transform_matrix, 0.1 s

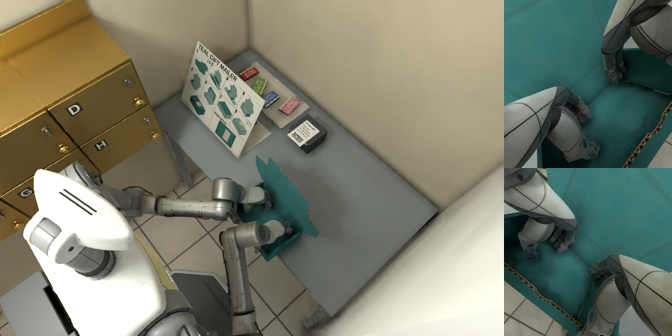R 464 -61 846, -13 -7 -99, 99 -3 -13, 104, tips 8 -15 130, 25 118 132, 6 118 132, -11 118 128. L 513 62 819, -1 -8 -100, -93 37 -2, 44, tips 14 -20 134, 24 -80 136, 7 -81 136, -11 -81 131. Base. Camera 184 -332 2146, 29 37 -89, 76 -64 -2
right matrix: 0.025 0.991 -0.134 0.464 0.997 -0.034 -0.069 -0.061 -0.073 -0.132 -0.989 0.846; gripper: 0.104; thumb: 0.008 -0.015 0.130; index: 0.025 0.118 0.132; middle: 0.006 0.118 0.132; ring: -0.011 0.118 0.128
left matrix: -0.367 -0.930 -0.013 0.513 -0.927 0.367 -0.078 0.062 0.077 -0.016 -0.997 0.819; gripper: 0.044; thumb: 0.014 -0.020 0.134; index: 0.024 -0.080 0.136; middle: 0.007 -0.081 0.136; ring: -0.011 -0.081 0.131
base: 0.000 0.000 0.000

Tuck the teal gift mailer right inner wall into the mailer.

right matrix: 0.029 0.990 -0.137 0.466 0.997 -0.038 -0.068 -0.065 -0.072 -0.135 -0.988 0.843; gripper: 0.103; thumb: 0.009 -0.011 0.131; middle: 0.007 0.119 0.132; ring: -0.013 0.116 0.129
left matrix: -0.371 -0.928 -0.032 0.511 -0.925 0.372 -0.076 0.063 0.082 0.002 -0.997 0.806; gripper: 0.050; thumb: 0.014 -0.020 0.135; index: 0.024 -0.081 0.136; middle: 0.008 -0.091 0.139; ring: -0.012 -0.081 0.131
